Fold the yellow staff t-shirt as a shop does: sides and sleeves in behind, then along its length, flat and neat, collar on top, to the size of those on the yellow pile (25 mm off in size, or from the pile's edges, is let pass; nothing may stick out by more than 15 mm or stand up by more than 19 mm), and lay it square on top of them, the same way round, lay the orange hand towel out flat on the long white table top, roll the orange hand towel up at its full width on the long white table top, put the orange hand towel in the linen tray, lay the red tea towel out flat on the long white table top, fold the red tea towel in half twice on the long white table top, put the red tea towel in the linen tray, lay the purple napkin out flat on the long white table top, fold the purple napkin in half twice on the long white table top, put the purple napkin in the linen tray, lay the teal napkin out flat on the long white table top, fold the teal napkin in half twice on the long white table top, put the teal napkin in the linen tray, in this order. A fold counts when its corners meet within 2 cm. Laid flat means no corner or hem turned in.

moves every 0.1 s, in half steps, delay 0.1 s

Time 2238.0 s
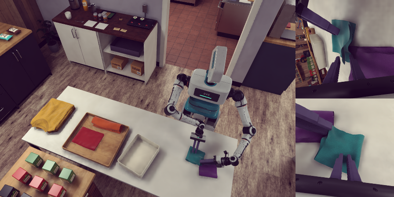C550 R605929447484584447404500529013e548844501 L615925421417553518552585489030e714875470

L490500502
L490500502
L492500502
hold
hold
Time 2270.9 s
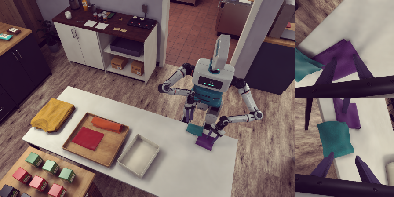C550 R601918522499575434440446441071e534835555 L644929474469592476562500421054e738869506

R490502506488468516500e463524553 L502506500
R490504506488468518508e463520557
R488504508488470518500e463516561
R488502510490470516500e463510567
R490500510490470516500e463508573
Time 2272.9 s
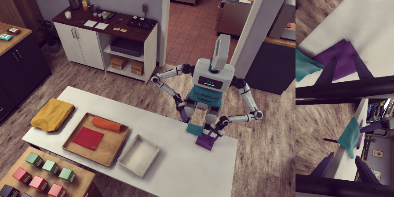C550 R595929528530537412512407464071e521856607 L644929474469592476562500421054e738870506

hold
hold
hold
R504510496500500500514
R508522492500500500529
R510526488
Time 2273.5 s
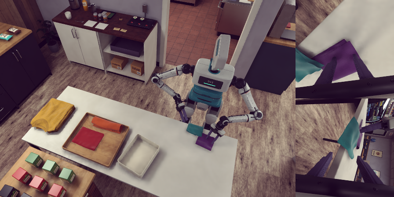C550 R596931527530537412511407465095e522858605 L644929474469592476562500421054e738870506

R510524488
R520514486
R532506483
R536502483
R536500483
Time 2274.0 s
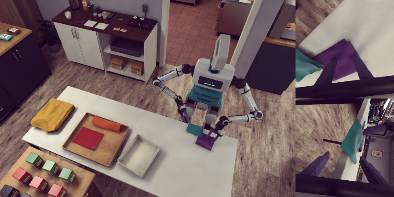C550 R602935524530537412511407465100e525864599 L644929474469592476562500421054e738870506

R536498481
R538498481e517520468
R538500481
R534500481500500500488
R520496492
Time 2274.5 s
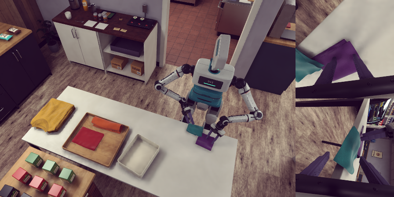C550 R612935519530537412511407465100e530870592 L644929474469592476562500421054e738870506

R504490500502500500476
R498486504
R498486506500500500464
R498488506
R498490506500500500468
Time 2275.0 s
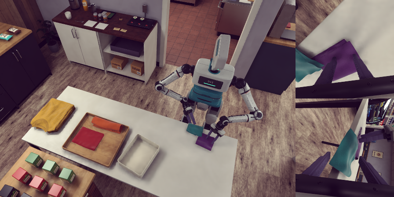C550 R613932519530537412511407464073e529869593 L644929474469592476562500421054e738870506

R498492508
R498492508500500500491
R498492506
R498494504500500500490
R498496504
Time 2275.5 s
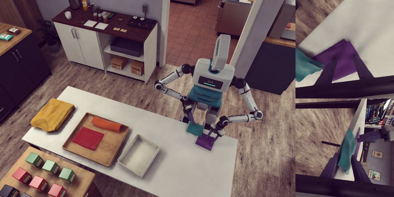C550 R612929521530538412511407464034e528868595 L644929474469592476562500421054e738870506

R498498504500500500497
R498498504
hold
hold
hold
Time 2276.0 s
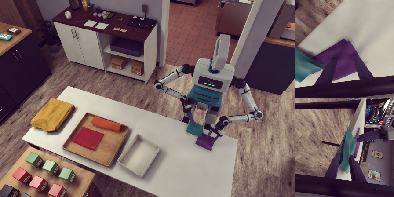C550 R612929522530538412512407464030e528867595 L644929474469592476562500421054e738870506

hold
R500494500500500500504
R500486500
R500482500
R502482500500500500495
R502490494
R504496490
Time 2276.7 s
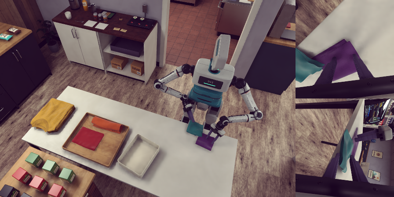C550 R612925522530538412511407464032e527866596 L644929474469592476562500421054e738870506

R506500488e504500484
R504502490500500500485
R502506496
R500510502500500500494
R498510502
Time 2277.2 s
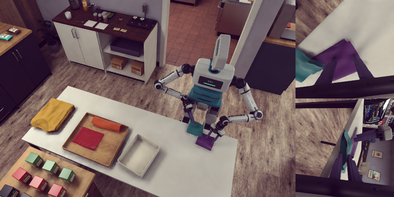C550 R613926520530538412511407464010e528867594 L644929474469592476562500421054e738869506

R498506502500500500497
R500504502
R500504502
R502504502
R500504502
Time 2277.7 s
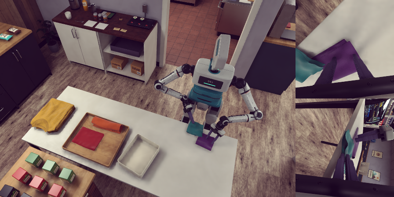C550 R613927521529537412511407464005e528867594 L644929474469592476562500421054e738869506

R500504500
R498504500
hold
R500502500
hold
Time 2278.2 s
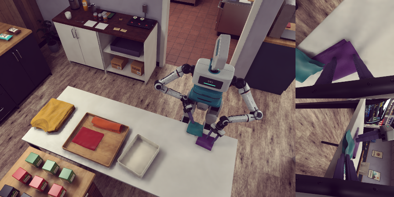C550 R613928521530538412511407464005e528867594 L644929474469592476562500421054e738869506

hold
R498498496504500502500 L500506498
R496494492508500504500 L498506494
R494488488512500504500 L496506488
R494486482516500506500 L496506482
R496486478518500506500 L496506476
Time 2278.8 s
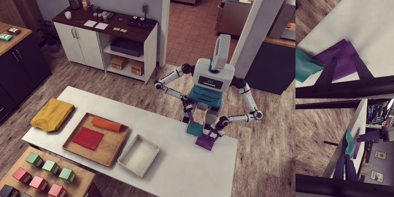C550 R612926519528544415514410458005e526864591 L643929472469592476561500421054e737869505

R500486474516498506500 L498506472
R499490470512498504500 L501506468500498498500
R499496466506498502500 L507508466500496498500
R503500462502494500500e501484468 L513506464500494500500
R505500458500492500500 L519506464498492500500
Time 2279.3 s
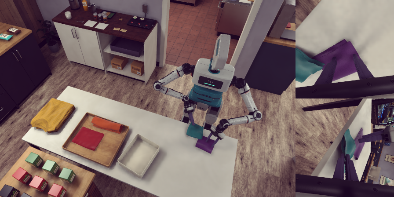C550 R612924511528554421518416449005e526858582 L643929465469592476563501422054e736869503

R507500456500492500500 L525506464498490498500
R511500456500490500500 L529506466500488498500
R511500456500488500500 L533506467500488498497
R513500458500486500500 L537506469500486498490
R515500458500486500500 L544506473500484498490
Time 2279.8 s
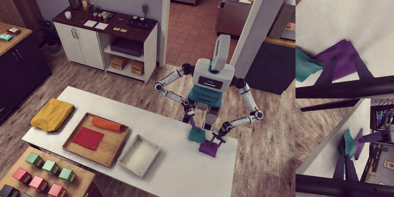C550 R614924499536554424523416451005e527854575 L650929456472592473570501428054e739867503

R519500460500484500500 L546506477500484500507
R521500462500484500500 L548506481498484500500
R523500466500484500500 L550506485498482498500
R525500470500484500500 L554506491500482498500
R528502474502482500500 L556506499502482498500
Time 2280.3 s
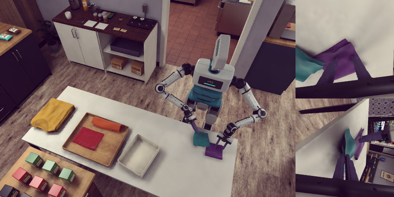C550 R620924489547554430530416455005e530850566 L662929452476592468580501440054e746864507

R532500479502482500500 L556506505500482498500
R532500483500482500500 L556506511500482498500
R532502487500482500500 L556506515500482498500
R532502487500482500500 L554504517502482498500
R532500487500484500500 L552504517502482498500
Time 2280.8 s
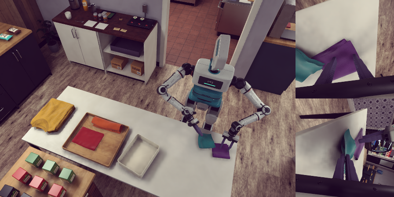C550 R629924484559554440537416461005e535847558 L676929454481592465589501454054e756858512

R530500488500484500500 L548504515500482498500
R528500488500484500500 L546504517500484498500
R528500490500484500500 L544504517500484498500
R526500492500486502500 L540504515502484498500
R522500492500488502500 L536504513502486500500
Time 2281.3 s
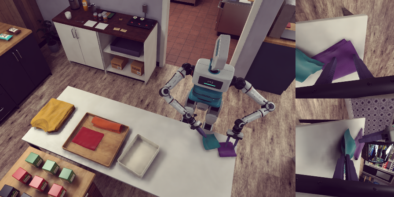C550 R637924481567554449543416467005e541845551 L689929459487592462595500469054e763852517

R520500492500490500500 L532504511500490500500
R518500492500490500500 L528504512500490498500
R516498494500492500500 L524504512502490498500
R512498496500494500500 L518504510502492498500
R508500498500496500500 L514504506
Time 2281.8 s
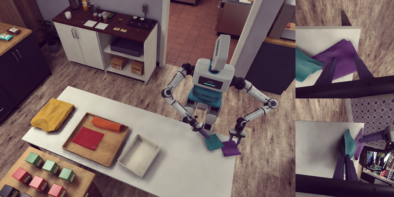C550 R642923479571554456546416471005e545844547 L696929462491592462598501478054e766848519

R504502498500496500500 L510506504500498498500
hold
hold
R502500500
hold
hold
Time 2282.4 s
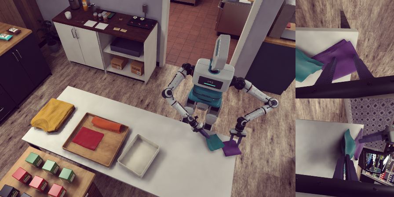C550 R643924478572554457546416472005e546844547 L697929462492592461598500480054e767847520

hold
L504486498498504500503
L506466494496508500506
L504454490492512502500
L504452488492512502510
L504454490492512502500
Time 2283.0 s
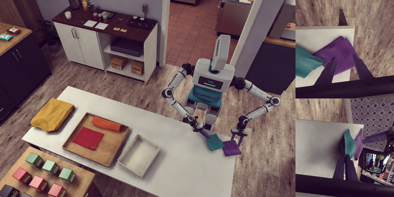C550 R643924478572554457546416472005e546844547 L698922461488590458596500473064e770839521

L504458490494510502500
L502474496496506500500
L500490498498502500500
hold
hold
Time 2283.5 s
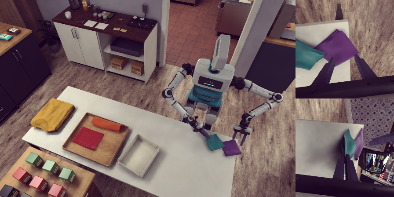C550 R643924478572554457546416472005e546844547 L699914459485588456595500468064e771834523

hold
L500500500
R500498500e498502500 Le502506502
Re496502498 Le502510502
Re496502496 L500500500e502512502
Re496500496 Le504514504
Re496500496 L500498500e504516504
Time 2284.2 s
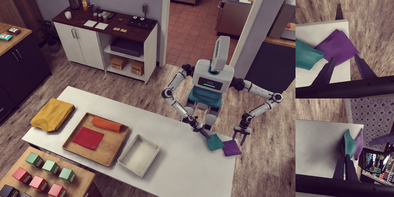C550 R643923478572554457546416472005e545845546 L699914459485588456595500468064e772836523

Re496500496 Le504518504
Re496502498 Le504522504
Re496502498 Le504524506
Re498502498 Le502526506
Re498502500 Le502528504
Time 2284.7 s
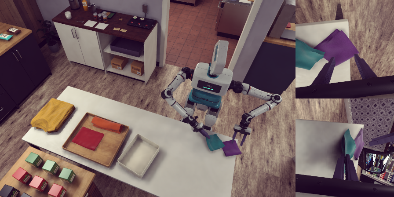C550 R643923478572554457546416472005e544845545 L699914459485588456595500468064e773842525

Re498502500 Le502528504
Re500502502 Le502528504
Re500502502 Le502530504
Re500504502 Le502532502
Re500504504 L500502500e500530502
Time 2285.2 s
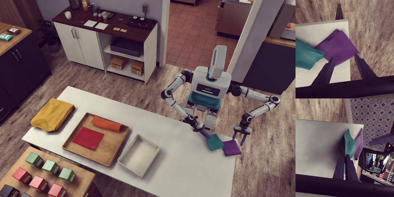C550 R643923478572554457546416472005e544846546 L699914459485588456595500468064e773850526

R500502500e500504504 Le500524500
R500502500e500504502 Le500520500
Re500502502 Le500516500
hold
hold
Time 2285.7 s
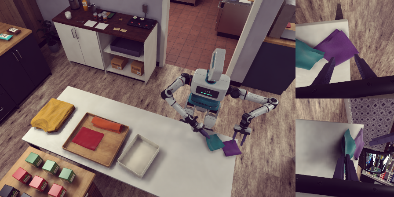C550 R643923478572554457546416472005e544846546 L699914459485588456595500468064e773855526

hold
L498506488506496514500
L496508476514492526505
L498506472516490530500
L498504472515490532500
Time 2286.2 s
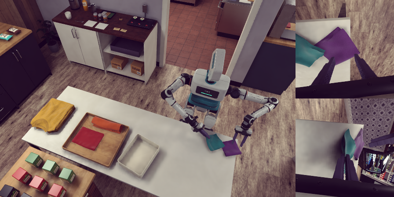C550 R643924478572554457546416472005e544846546 L698915456475589461595514472064e774853527

L497504470515490532500
L497502470515490532503
L497504470515490532500
L497502470514490530500
L498502472514490530500
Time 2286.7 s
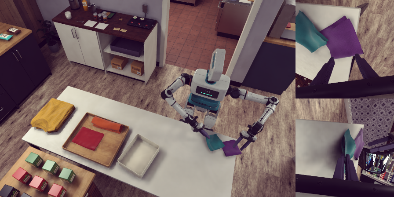C550 R643924478572554457546416472005e544846546 L698917448453583470588545485069e774854527

L497502470514490530500
L497502470514490530500
L497502470515490532503
L499500470515490532500
L499500470514490530500
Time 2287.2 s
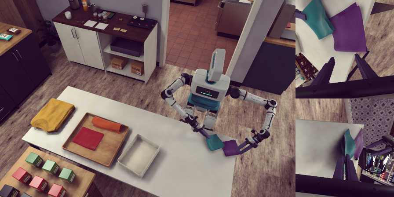C550 R643924478572554457546416472005e544846546 L697917440432570476571570501067e772861523

L497500468514490530500
L497502470512492530500
L498516480506498522500
L494530490500504512500
L492536494498508508503e480560490
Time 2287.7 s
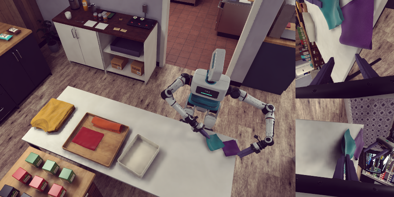C550 R643924478572554457546416472005e544846546 L697920433418553479552585513070e768871518

L494534496498508508496e474582496
L498538496498506508500e464594501
L498536496498506506500e450600499
L504528514500504504500e470570514
L513512534
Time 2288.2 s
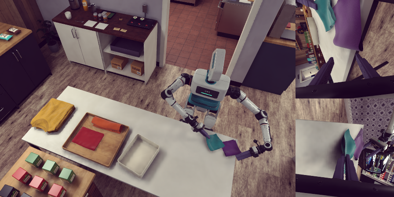C550 R643924478572554457546416472005e544846546 L695930432413547484546588508066e759894519

L517500544
L515498546
L513500546e527496544
L513500546500500500491e523500544
L511498532
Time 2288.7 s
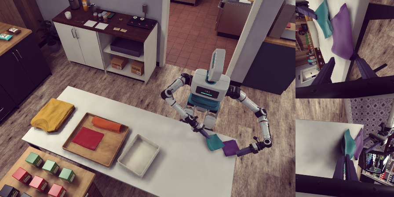C550 R643924478572554457546416472005e544847546 L700930444413547484546588508066e767892531

L508494512500502502483
L506494502
L504496500500500500479e496506500
L504494500e494510502
L504494502e494512500
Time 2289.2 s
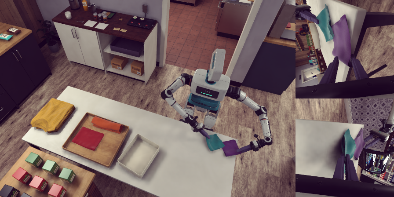C550 R643924478572554457546416472005e544846546 L702929447413546484546589508040e767893533

L504498500e496508500
L502498500
hold
hold
L504502506500502500503
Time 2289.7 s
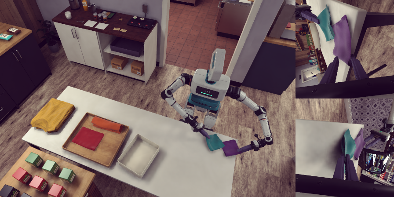C550 R643924478572554457546416472005e544846546 L702928447413546484546589508040e767894533

L508500512500502500495
L506494512
L502486508500500500492
L500486504
L498486502
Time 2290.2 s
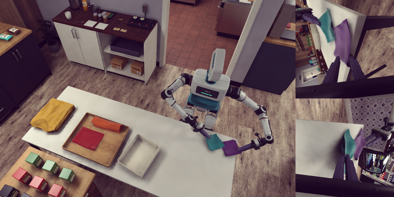C550 R643924478572554457546416472005e544846546 L704926449413547484546589508032e768893535

L494492502
L492496500
L490500500
L488502500500500500503
L488502500
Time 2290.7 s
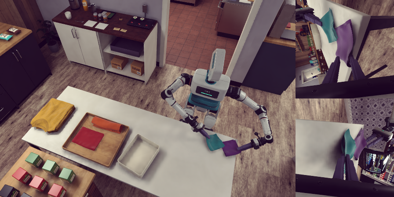C550 R643924478572554457546416472005e544846546 L701925450413547484546588508032e768893535

L490500502500500500483
L498506502
L504512502500498500476
L506510500
L504508500500500500482
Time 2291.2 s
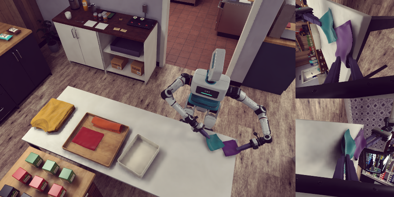C550 R643924478572554457546416472005e544846546 L701927450413547484546588508010e767894536

L502504500
L502504500500500500497
L502504500
L502504502
L502504502
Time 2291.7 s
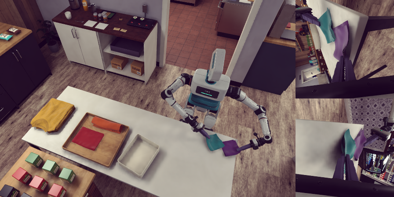C550 R643924478572554457546416472005e544846546 L701928450413546484546589508003e767895536

L502504500
L502502500500500500490
L500500500
hold
hold
R500496500 L498490500e506488496
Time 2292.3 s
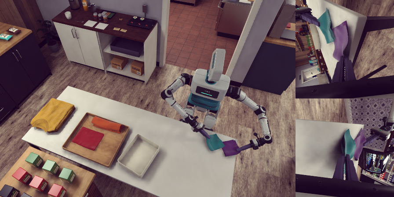C550 R643924478572554457546416472005e544846546 L702928450413546484546589508003e767895536

R500492498498500498500 L498480500502500498500
R498492498 L498478500502500496500
R498492500 L496478498500500496500
R500490500500502498500 L496476498
R500488498 L496476498500500498500
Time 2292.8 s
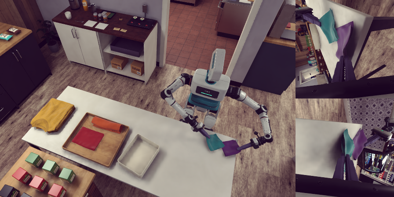C550 R643921478573553456545415472005e543846547 L701922450414549484548587508003e769891535

R498482498 L494474500
R498474498498500500500 L492470500
R496470498 L490470500
R496470498 L488470500
R496470498 L488470502
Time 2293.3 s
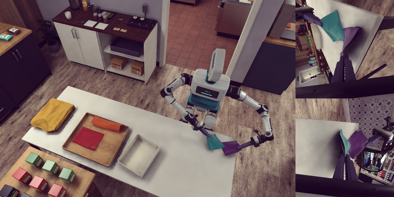C550 R642915478573552456545415473005e542841549 L698915450414549484549587508003e770888534

R494470498 L486468502e506482496
R482462500 L476462504
R468454505 L466456505
R462452505 L460450505
R462452503 L460450507
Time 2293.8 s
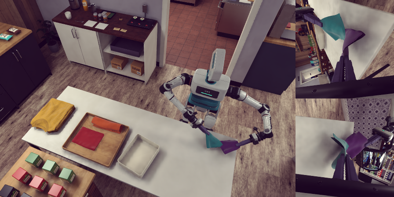C550 R636903478573552455545415473005e539833555 L691904451415550484549587509003e771883532

R464452503 L460450507e506468484
R462452505 L460452505
R456458507 L456458505
R450466507 L450466507
R446470507 L446470507
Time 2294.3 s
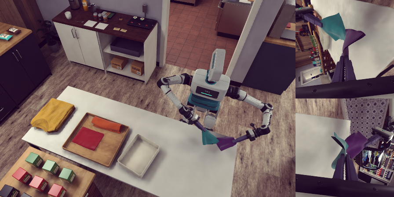C550 R624892479573552455545415473005e533827566 L679892453415550484549587509003e772873527

R448472505 L448470505e498450478
R450472505 L452472505e492478476
R452474507 L454472505
R450474507 L450472505
R448470505 L448470507
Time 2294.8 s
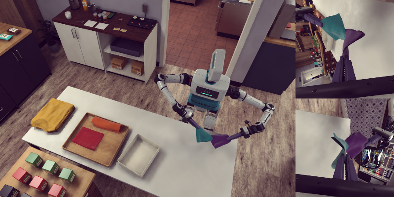C550 R610884481573552455545415473005e528827576 L665884454414549484549587509003e769871520

R446470505 L446470509
R446470505 L446468509
R448472507 L446468507
R448472505 L448470507
R462478505 L462478505
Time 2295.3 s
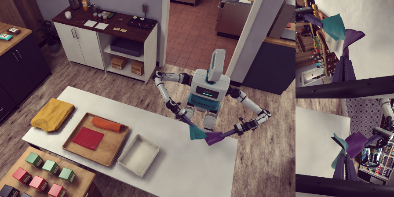C550 R595876483573552455545415473005e524827584 L650876457415550484549587509003e758878508

R484490502 L482490502
L498498500
hold
hold
L500500500
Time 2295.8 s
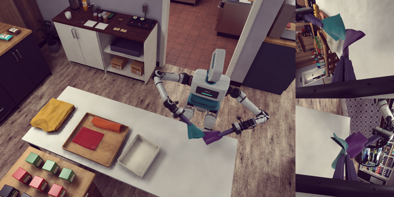C550 R593875483573552456545415473005e524828585 L648874457414549484548587508003e757878507

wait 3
R500498500 L500498500
R500488500e502484498 L500488500e500484500
R500472500e502468498 L500472500e500466500
R500458500e500458500 L500458500e498458498
R498452500e500456500 L500452500e496456496
R498450500e500454500 L500452500e498456496
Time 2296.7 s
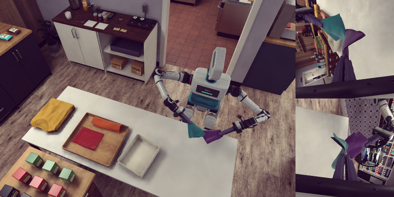C550 R593867483573552456545415473005e524819585 L648867457414549484549587508003e756870506

R500458500e500458500 L500458500e500456500
R500472502e498464498 L500470500e504460504
hold
hold
hold
